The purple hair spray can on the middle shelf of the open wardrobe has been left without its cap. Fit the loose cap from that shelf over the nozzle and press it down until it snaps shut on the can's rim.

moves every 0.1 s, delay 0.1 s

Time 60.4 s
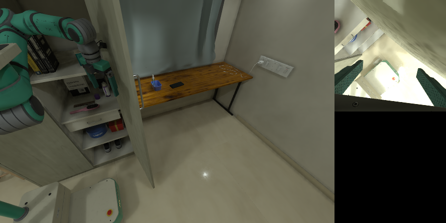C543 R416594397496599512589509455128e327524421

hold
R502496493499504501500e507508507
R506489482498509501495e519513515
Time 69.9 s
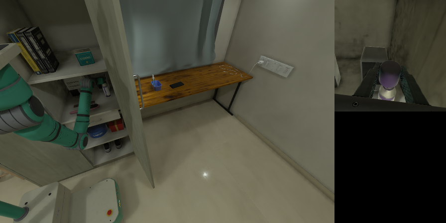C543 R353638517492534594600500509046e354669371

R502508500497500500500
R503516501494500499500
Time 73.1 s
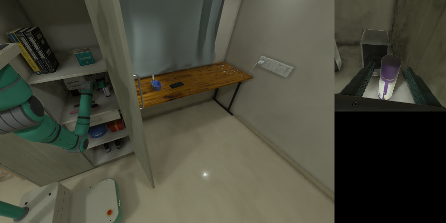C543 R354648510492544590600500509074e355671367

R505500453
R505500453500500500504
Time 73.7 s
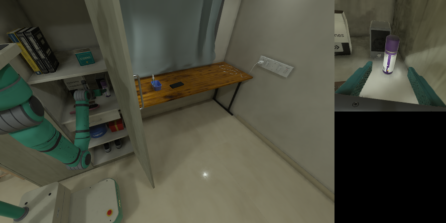C543 R357648483492543590600500509085e366677344

R500500500
hold
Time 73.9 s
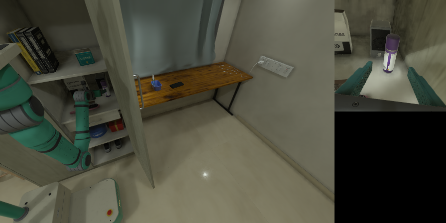C543 R357649482492543590600500509085e367677342

hold
hold
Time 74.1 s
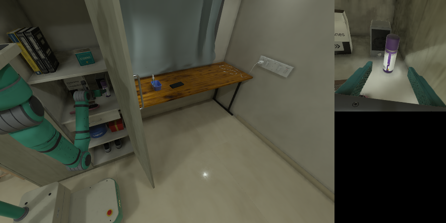C543 R357648482492543590600500509085e367677342

hold
hold
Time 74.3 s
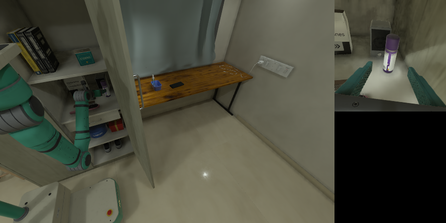C543 R357648482492543590600500509085e367677342

hold
hold
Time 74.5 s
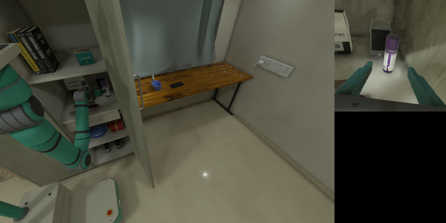C543 R357648482492543590600500509085e367677342

hold
hold
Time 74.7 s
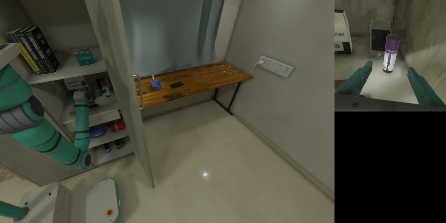C543 R357648482492543590600500509085e367677343

done
